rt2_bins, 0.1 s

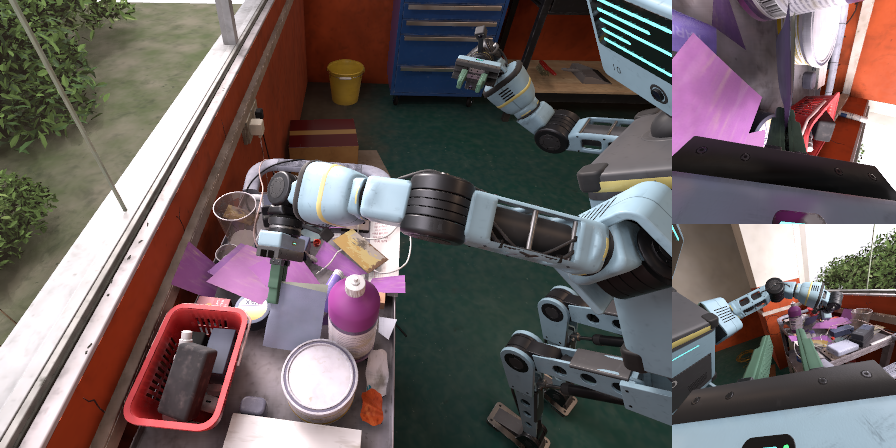R 567 9 1041, -38 92 2, 93 38 3, 34. L 515 663 843, -49 63 -60, -18 60 78, 2. Camera 135 859 1458, 51 -48 -71, -68 -73 0

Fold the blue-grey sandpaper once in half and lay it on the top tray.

0 128 128 128 128 128 128 176 128 128 128 128 129 128 204
